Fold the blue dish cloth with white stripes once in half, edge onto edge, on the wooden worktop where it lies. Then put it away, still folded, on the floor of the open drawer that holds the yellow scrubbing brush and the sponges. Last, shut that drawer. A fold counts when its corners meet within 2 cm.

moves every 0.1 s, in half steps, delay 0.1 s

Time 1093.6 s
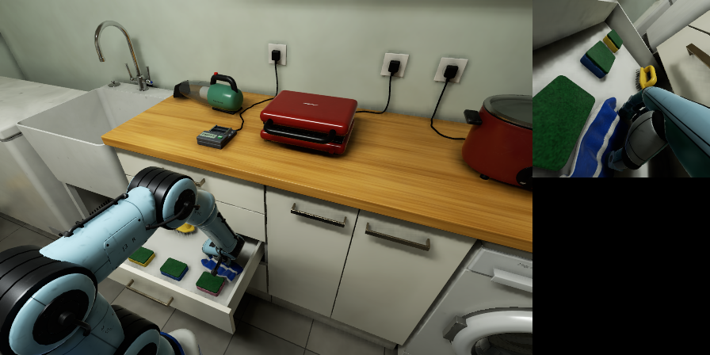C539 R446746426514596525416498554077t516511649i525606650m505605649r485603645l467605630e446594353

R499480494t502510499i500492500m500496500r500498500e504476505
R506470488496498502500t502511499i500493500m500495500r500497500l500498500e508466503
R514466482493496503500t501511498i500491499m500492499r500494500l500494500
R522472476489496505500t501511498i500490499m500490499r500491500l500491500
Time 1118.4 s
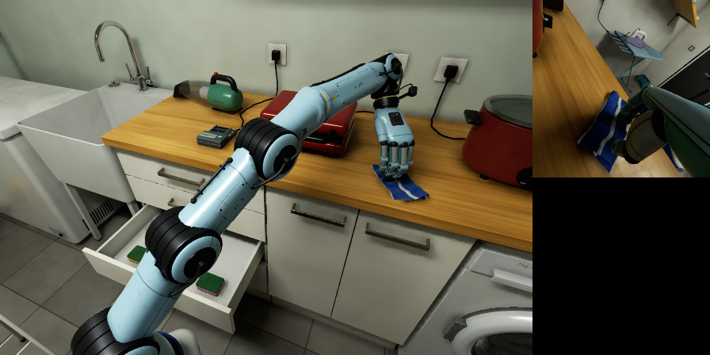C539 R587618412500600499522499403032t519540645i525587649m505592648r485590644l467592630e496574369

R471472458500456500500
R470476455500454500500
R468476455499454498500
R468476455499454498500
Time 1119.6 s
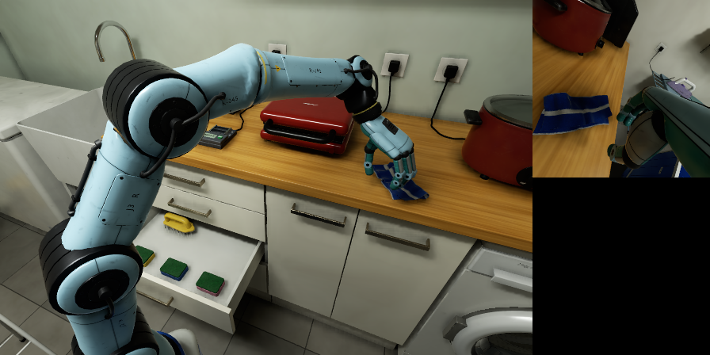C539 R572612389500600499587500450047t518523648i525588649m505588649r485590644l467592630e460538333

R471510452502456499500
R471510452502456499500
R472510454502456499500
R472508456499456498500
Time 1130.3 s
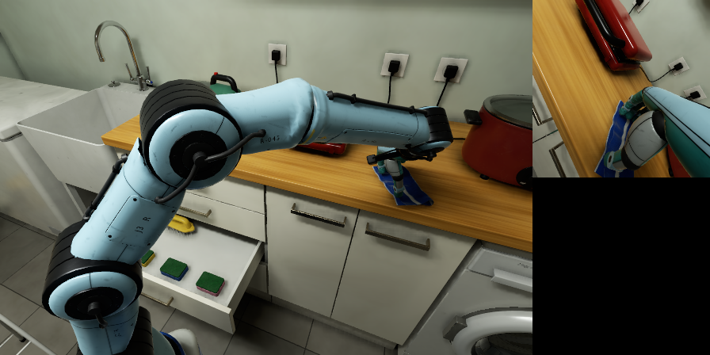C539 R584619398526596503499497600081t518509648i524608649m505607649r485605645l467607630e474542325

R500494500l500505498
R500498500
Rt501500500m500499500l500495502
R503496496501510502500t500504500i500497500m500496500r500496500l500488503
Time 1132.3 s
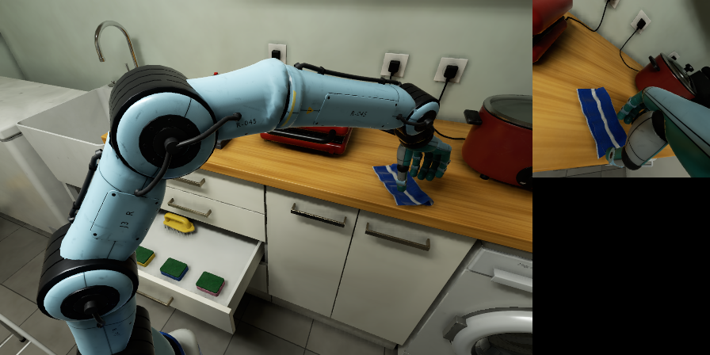C539 R591614389509599493578498562058t518518648i525593649m505594649r485595645l467597630e468538325

R509508487506534499500
R509508487504534500500
R507510488504534500500
R509510487505534502500
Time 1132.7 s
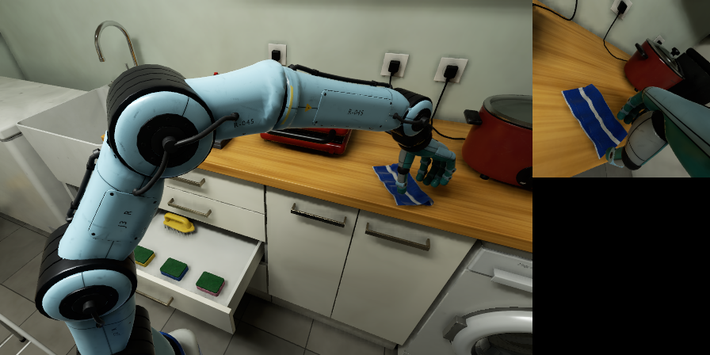C539 R592615387507600495589496545058t518518648i525593649m505594649r485595645l467597630e467538326

R509510487505534502500
R508506489503526501500
hold
hold
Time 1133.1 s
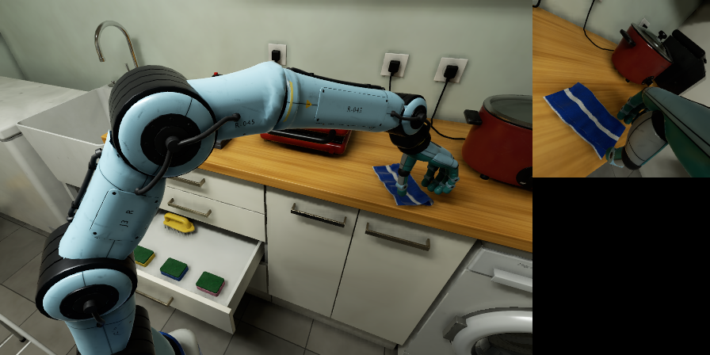C539 R594617385505600497596496528058t518518648i525593649m505594649r485595645l467597630e468539326

hold
R498500501500500500500
hold
R500500500
hold
R500504500
R500514504500502500500
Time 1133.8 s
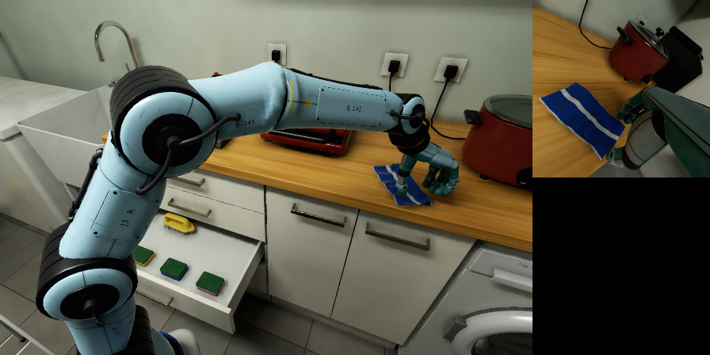C539 R594617385505600496596496527058t518518648i525593649m505594649r485595645l467597630e468539326

R499526507502504499500
R500532509
R499532507
R500528504
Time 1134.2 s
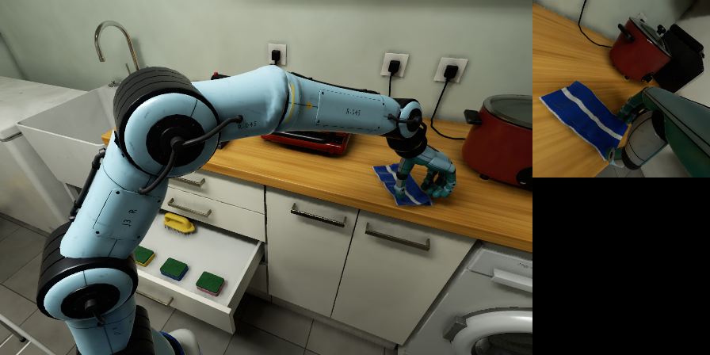C539 R594621386506600497597495525058t518518648i525593649m505594649r485595645l467597630e468540327

R501522502
R500512500
hold
hold
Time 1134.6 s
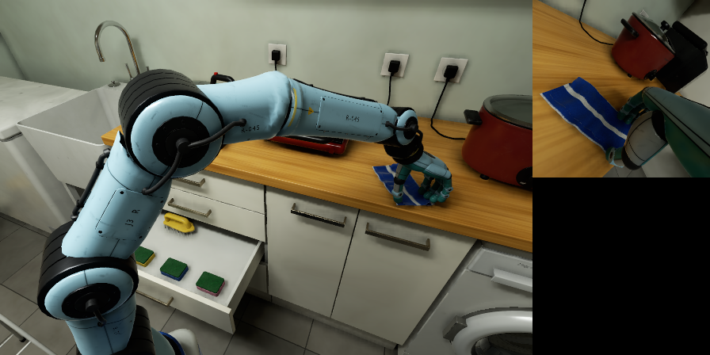C539 R594625387506600497597495525058t518518648i525593649m505594649r485595645l467597630e469540328

hold
hold
R500502500
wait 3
Ri500495500m500496501r499494500l499493501
Ri501496501m500497501r499495500
Ri501496501m500496501r499495500l499493501
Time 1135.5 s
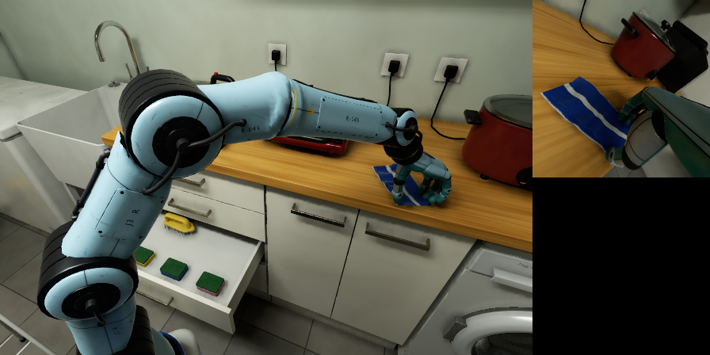C539 R594625387506600497597495525055t518518648i525590650m505591650r484590645l466591631e469540328

Ri500495500m500495500r500495500l500495500
Ri499494499m500495500r501495500
Ri499494500m500495500r501495500
Ri500495500m500495500r500495500l501498500
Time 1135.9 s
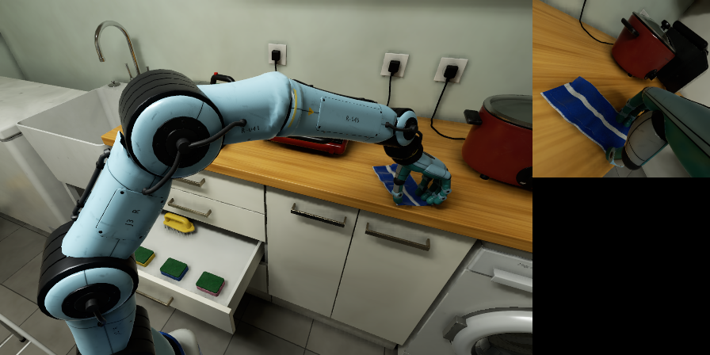C539 R594625387506600497597495525048t518518648i525583650m505585650r485584645l466586631e469540328

Ri500495499m500494499r500496500
Rm500495499
hold
hold
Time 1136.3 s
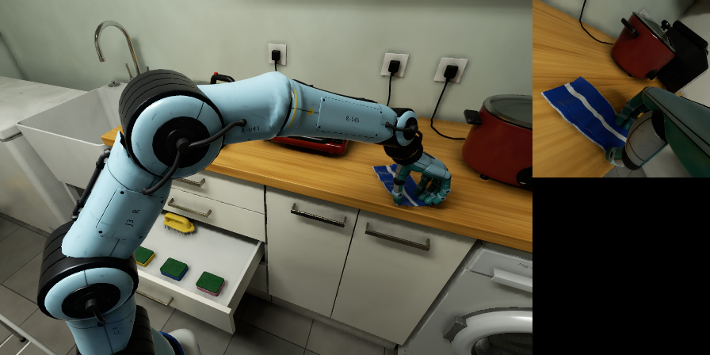C539 R594625387506600497597495525043t518518648i525578649m505579649r485580645l467585631e469540328

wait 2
Ri501497501m499496501r499497501l500493500
hold
Ri500497500r500496500l500493499
Ri500497500m500496500r501495499l500495499
Ri500497500m501496500r501495499
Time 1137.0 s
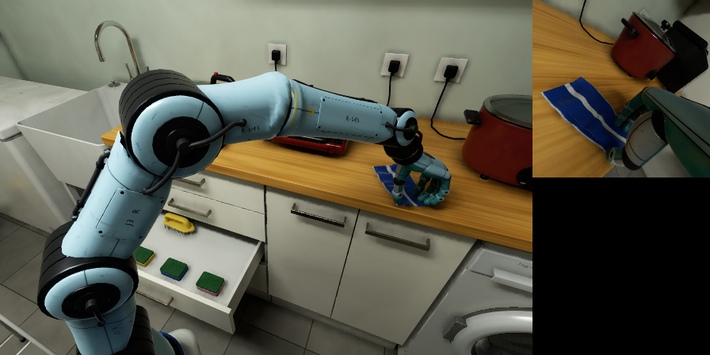C539 R594625387506600497597495525039t518518648i526575650m504575650r484577646l467576630e469540328

Ri500497500m501496500r500496499
Ri500497500m500495499
Ri500497500m500495499
Ri500497500
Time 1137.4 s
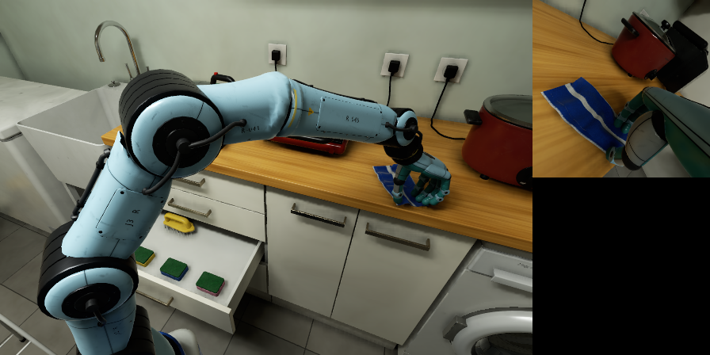C539 R594625387506600497597495525034t518518648i526572650m504569650r485572644l467574630e469540328

Ri499497500
Ri499496500
hold
Ri500498499
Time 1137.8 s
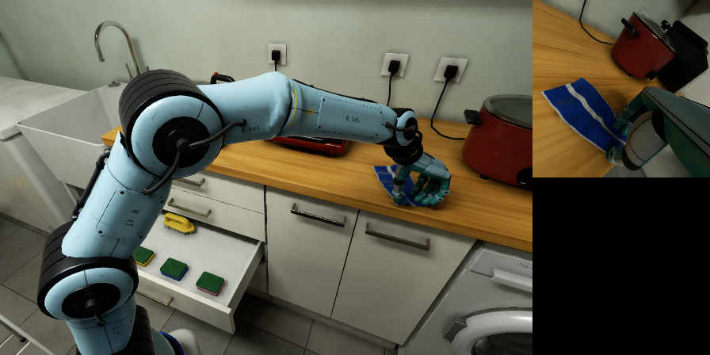C539 R594625387506600497597495525031t518518648i525568650m505566649r485572644l467574630e469540328

hold
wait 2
R499492498
R499482498
R500470496
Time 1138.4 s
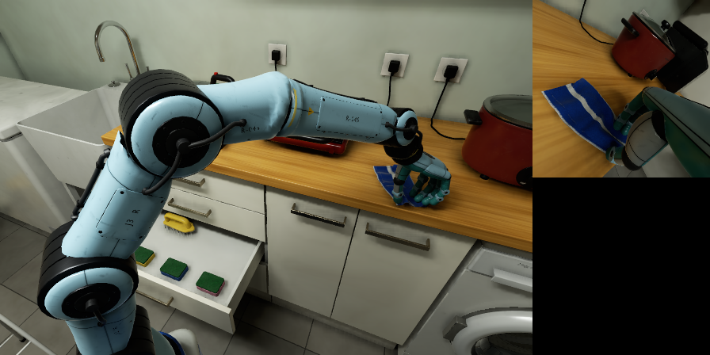C539 R594624386506600497597495525030t518518648i525566649m505566649r485572644l467574630e469540328

R503464492
R508464483
R509470476
R506482480
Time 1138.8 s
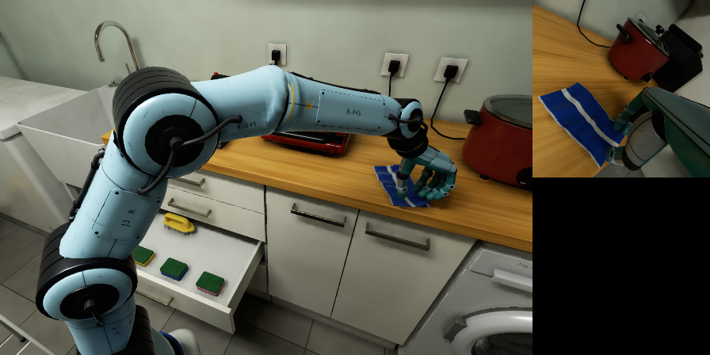C539 R595618384506600497597495525030t518518648i525566649m505566649r485572644l467574630e468539326

R503490488
hold
hold
R500500500
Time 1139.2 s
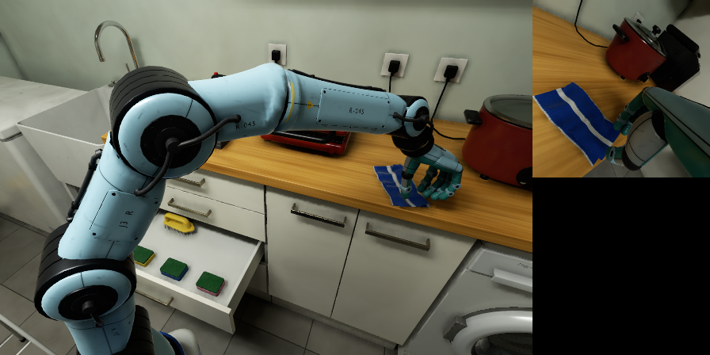C539 R595617383506600497597495525030t518518648i525566649m505566649r485572644l467574630e468539326

R500500500499500503500t500514500i500512500m500512500r500508500l501508500
R501500502499502512500t500511500i500516500m500516500r500511500l501510500
R501502502497506521500t500504500i500517500m500517500r501512500l501511500
R503502501495508527500t500497500i500510500m500510500r500509500l500509500
R503504501494508529500r500505500
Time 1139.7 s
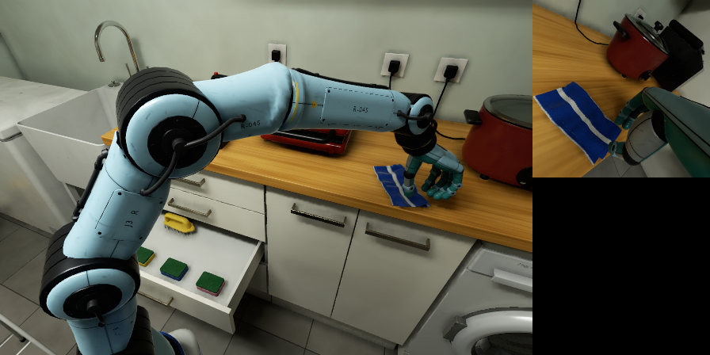C539 R595617383498600496597503523039t518527648i525584649m505584649r485584644l468586630e472540327

R504504503494508529500
R504504503496506529500
R502510504496506524500
R500512500497504517500
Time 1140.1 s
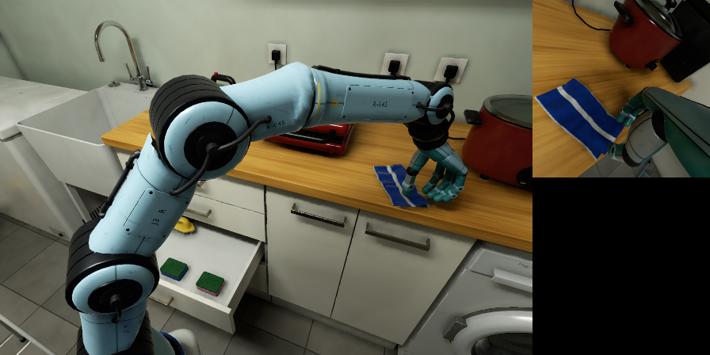C539 R595618383481598493596520519044t518525648i525586649m505587649r485587644l467590630e480544331

R498518501
R499518498
R500522500
R500520500
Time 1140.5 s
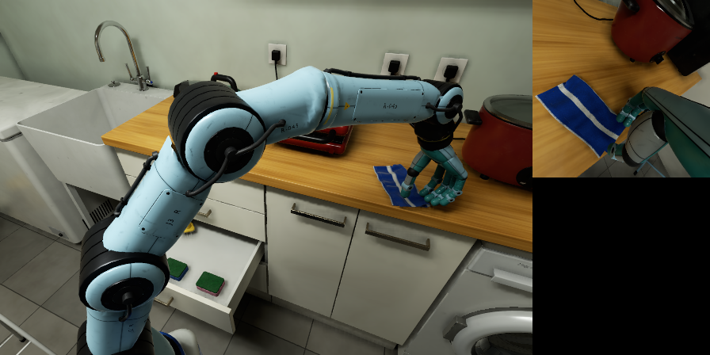C539 R594621383476597493595525517044t518525648i525586649m505587649r485587644l467590630e482546332

hold
hold
hold
R496500500
R491500500
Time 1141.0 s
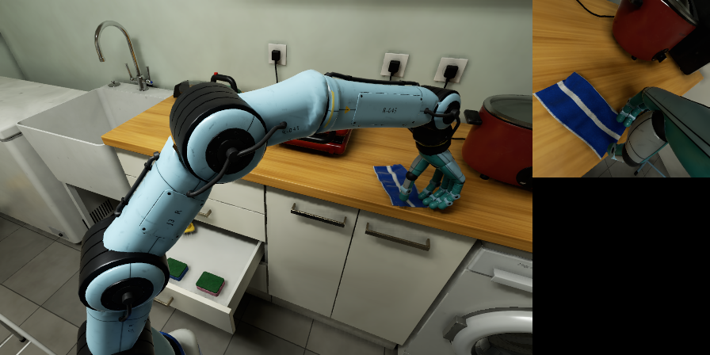C539 R594623383476597493595525517044t518525648i525586649m505587649r485587644l467590630e482546332

R487500501
R486500502
R486500502
R486500502
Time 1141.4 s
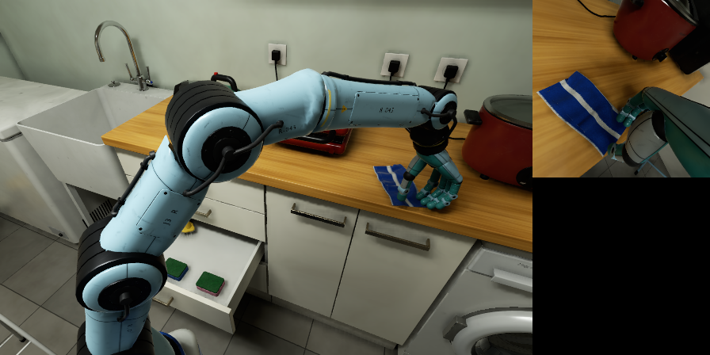C539 R592623383476597493595525517044t518525648i525586649m505587649r485587644l467590630e480545331

R484500503
R484500503
hold
R496498500
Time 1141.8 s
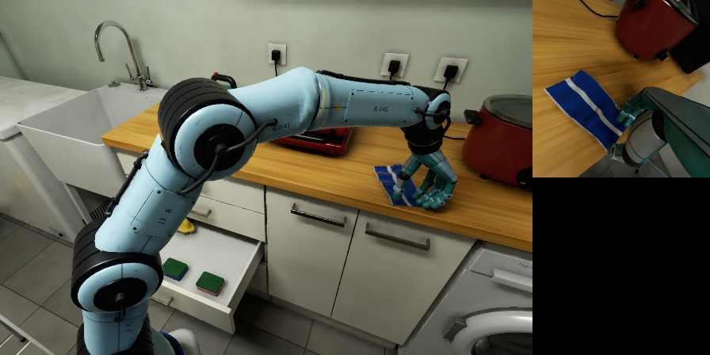C539 R589623384476597493595525517044t518525648i525586649m505587649r485587644l467590630e478544331

hold
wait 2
R500486500
R501474497
R508464489
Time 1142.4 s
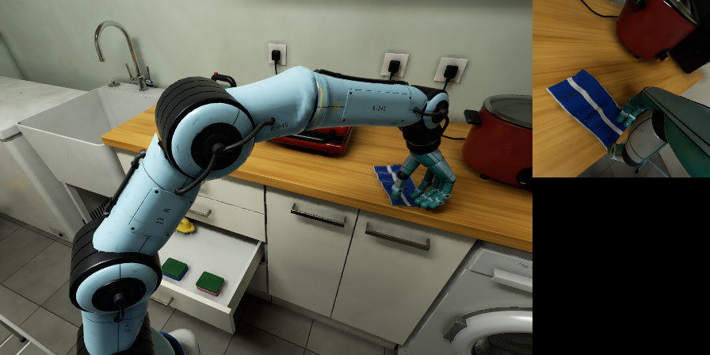C539 R589622384476597493595525517044t518525648i525586649m505587649r485587644l467590630e478544331

R516462482
R523466474
R523470474
R517480481
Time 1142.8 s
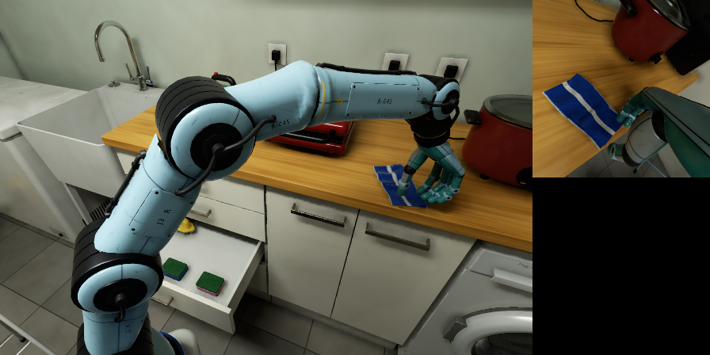C539 R592616381476597493595525517044t518525648i525586649m505587649r485587644l467590630e479544330

R508490489
hold
hold
R500498509499514498500r500499500l500499500
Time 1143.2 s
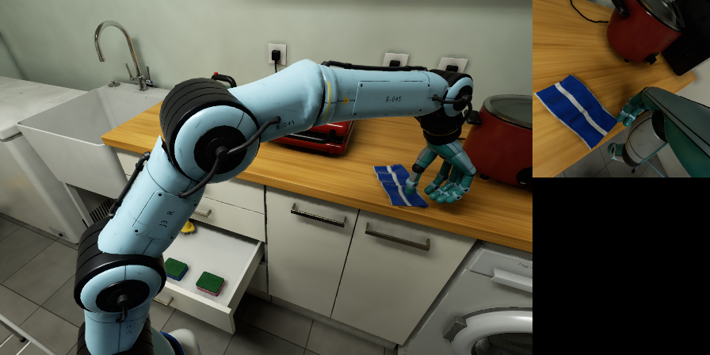C539 R594614379476597493595525517044t518525648i525586649m505587649r485587644l467590630e480544329

R500496518499528494500
R499496525498540492500
R499496525499544489500
R498496528498544490500t500501500
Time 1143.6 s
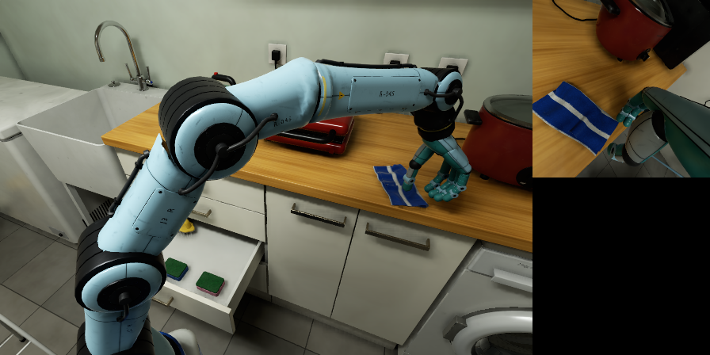C539 R594614382478598497598522498044t518525648i525586649m505587649r485587644l467589630e479544332

R499496527498544490500
R498496528498544490500
R499496527499544489500
R498496528499544489500
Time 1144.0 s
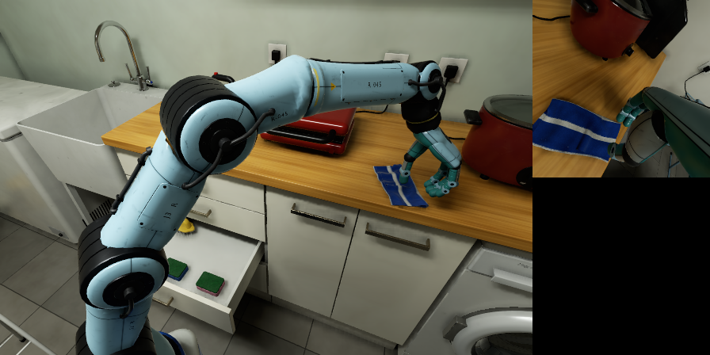C539 R594613387484599501595516472043t518525648i525586649m505587649r485587644l467589630e479545336

R498496528498544490500
R498496529498544492500
R498496529498544492500
R498498529498544492500
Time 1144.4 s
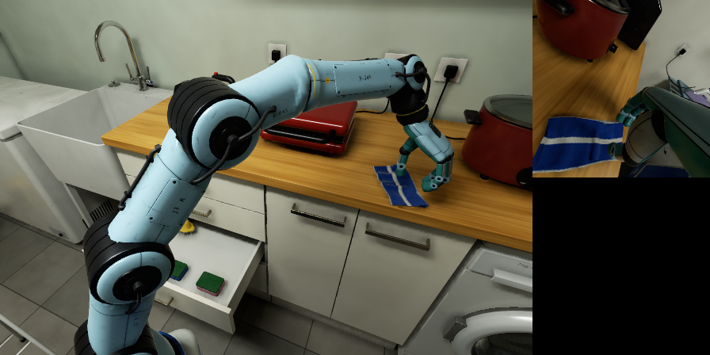C539 R594612392490599504584510447043t518525648i525586649m505587649r485587644l467589630e481548342

R498500529498544492500
R497504532497544493500
R497508535496544495500
R497512537495544498500
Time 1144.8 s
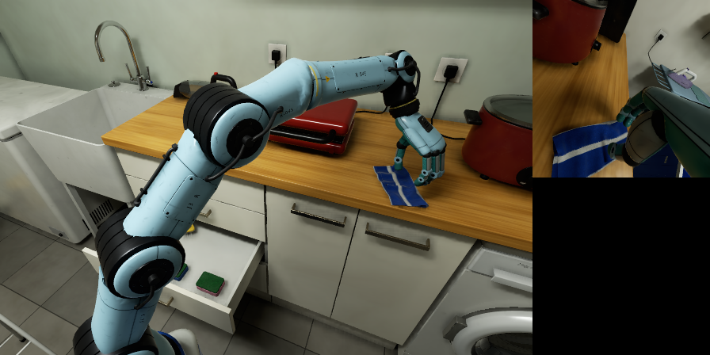C539 R594613398496600505568506427043t518525648i525586649m505587649r485587644l467589630e484553349

R497512537496544500500
R497514537496544500500
R497512537496544500500
R498514538496544500500
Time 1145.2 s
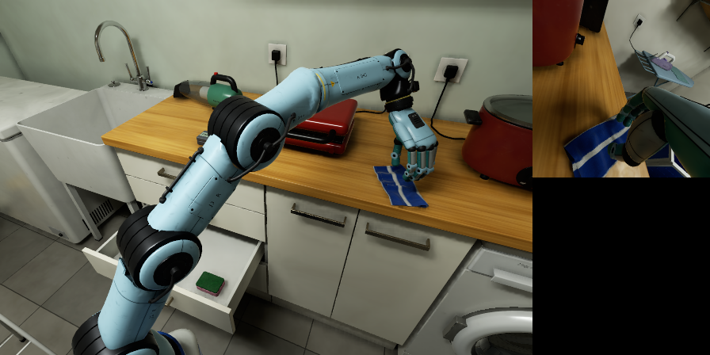C539 R593614404498600503546503411043t518525648i525586649m505587649r485587644l467589630e492563359

R500514538496546500500
R497514537497544499500
R497518535497542499500
R497528526497532499500
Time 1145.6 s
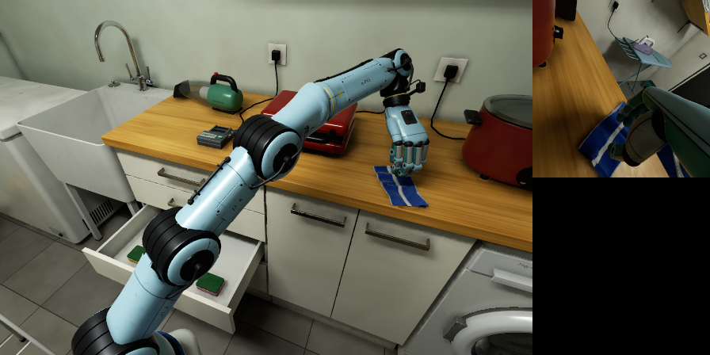C539 R593616410500600501521501402043t518525648i525586649m505587649r485587644l467589630e500578369

R500542518498522501500
R499546507
R501542502
R500528500
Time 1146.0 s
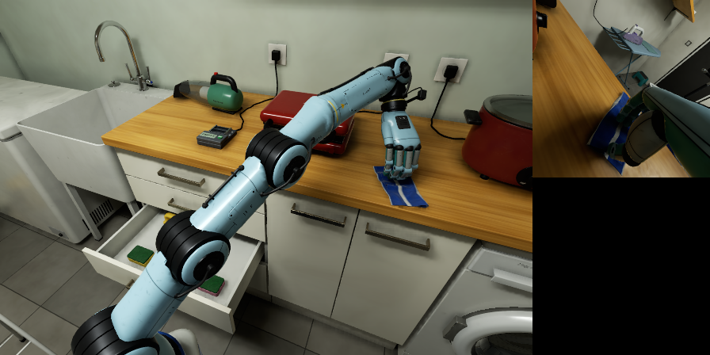C539 R593624412500600500511500401043t518525648i525586649m505587649r485587644l467589630e503585372

hold
hold
hold
hold
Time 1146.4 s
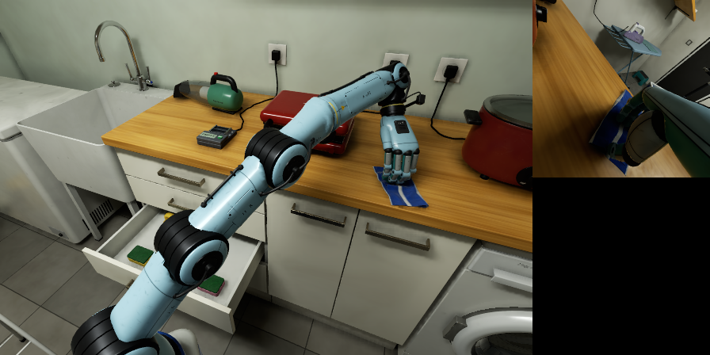C539 R593625412500600500511500401043t518526648i525586649m505587649r485587644l467589630e503584372

hold
R500492500
R497486499t499499499
R492484497500502500500m500499500
R485490496500506500500
R488502497
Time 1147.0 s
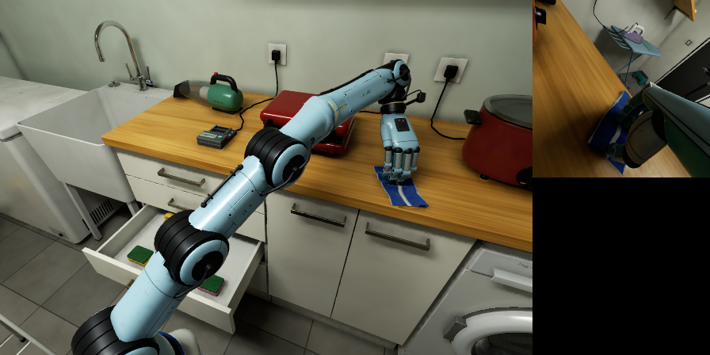C539 R592623412500600501510501401043t517525647i525586649m505586649r485587644l467589630e503583372

R492512497t500501501
R497512499
R499510498
hold
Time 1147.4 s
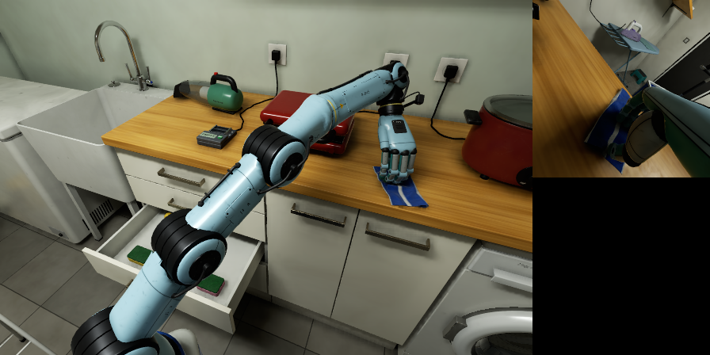C539 R591625412500600500509500400043t517525648i525586649m505586649r485587644l467589630e502582372

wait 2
Rm500501500
Rt501500499
R500502500t501505500i500497500m500496500r500497500l500497500
R500504500i500496500m500495500r500495500l500496500
Ri500496500m500495500l500496500
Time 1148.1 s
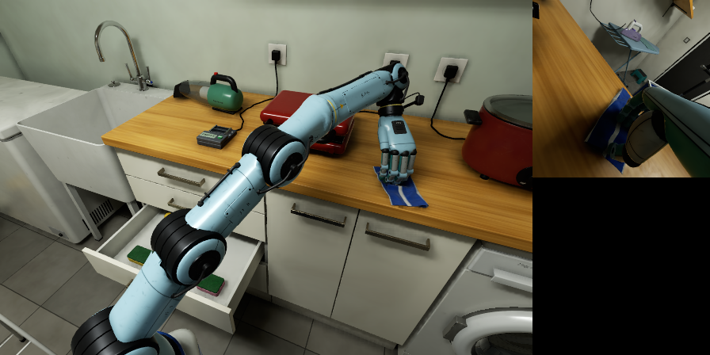C539 R591625412500600501509501400039t518527648i525585649m505584649r485585644l467587630e502582371

R500506500t500505500i500496500m500495500r500495500l500495500
Rt500506500i500496500m500495500r500495500l500495500
Ri500496500m500495500r500495500l500495500
R500508500t500506499i500496500m500495500r500495500l500494500
